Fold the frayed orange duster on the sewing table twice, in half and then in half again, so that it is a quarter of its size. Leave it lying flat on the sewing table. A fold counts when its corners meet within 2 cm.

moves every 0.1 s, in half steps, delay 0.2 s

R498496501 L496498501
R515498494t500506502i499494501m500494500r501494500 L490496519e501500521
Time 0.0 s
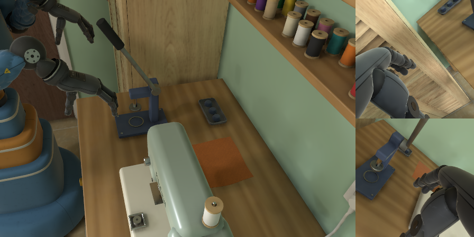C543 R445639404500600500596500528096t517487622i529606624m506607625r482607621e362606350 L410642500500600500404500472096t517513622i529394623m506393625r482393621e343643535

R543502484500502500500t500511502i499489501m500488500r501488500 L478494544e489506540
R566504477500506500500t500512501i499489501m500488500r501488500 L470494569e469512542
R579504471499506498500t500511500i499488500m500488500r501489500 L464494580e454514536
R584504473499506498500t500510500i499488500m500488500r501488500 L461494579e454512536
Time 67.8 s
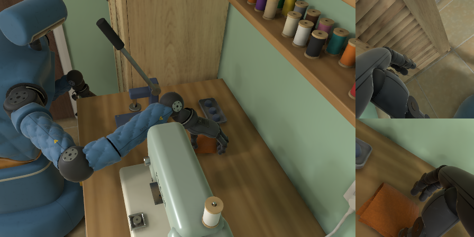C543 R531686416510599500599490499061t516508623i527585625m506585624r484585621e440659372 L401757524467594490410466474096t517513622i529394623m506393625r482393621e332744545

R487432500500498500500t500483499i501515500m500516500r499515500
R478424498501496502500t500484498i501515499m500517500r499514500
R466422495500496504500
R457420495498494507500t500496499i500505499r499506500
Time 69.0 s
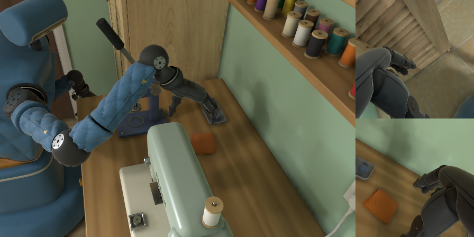C543 R515649414501600500600499508096t517487622i529605624m506607625r482607621e438645374 L401757524467594491410466474096t517513622i529394623m506393625r482393621e332745545

hold
hold
R498498501
hold
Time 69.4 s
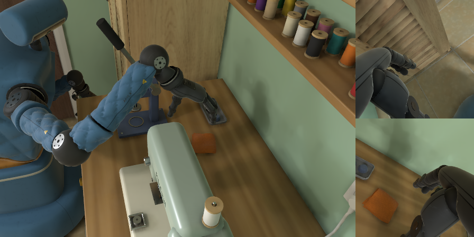C543 R515649414500600500600500508096t517487622i529605624m506607625r482607621e438645374 L401757524467594490410466474096t517513622i529394623m506393625r482393621e332745545

hold
hold
hold
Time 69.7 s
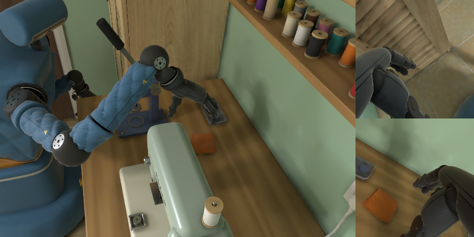C543 R515649414500600500600500508096t517487622i529605624m506607625r482607621e438645374 L401757524467594490410466474096t517513622i529394623m506393625r482393621e332745545

hold
hold
hold
hold
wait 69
done
